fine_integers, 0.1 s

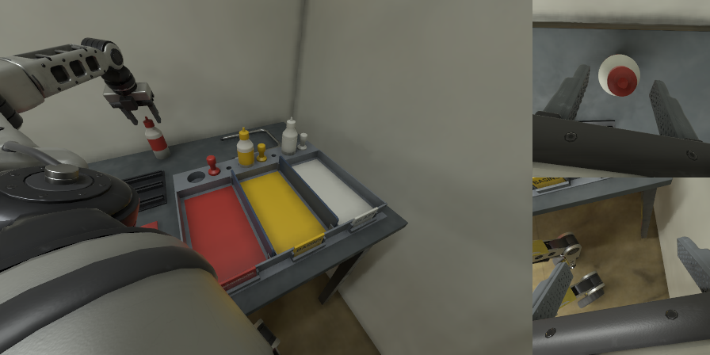R 379 -172 1054, 20 51 -84, 93 -36 0, 110. L 267 759 975, 19 28 -94, 82 -57 0, 64. Base. Head 42 42. Camera 102 56 1242, 55 50 -67, 67 -74 0
37883,-17190,105407,-22591,-15433,-6743,11000,26745,75906,97550,-26039,-13661,-4586,6364,0,0,0,7328,7327

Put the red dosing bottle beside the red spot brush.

37885,-17195,105403,-22594,-15432,-6741,11000,26931,76230,96826,-26027,-13654,-4605,5064,-6,-2,2,7324,7327
